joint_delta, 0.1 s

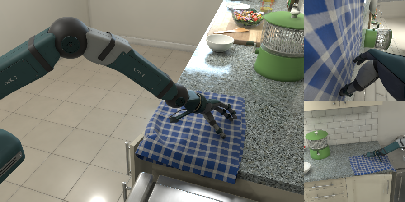R joints 54 54 78 -13 -60, 495 -637 925, -10 -75 -65, 98 -18 5, 88, tips 16 -5 124, 22 98 125, 4 99 125. Torso joints 631. Camera -310 -640 1523, 79 27 -55, 33 -94 1

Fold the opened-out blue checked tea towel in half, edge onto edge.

R500505495497500499t501502501i500500500m500500500
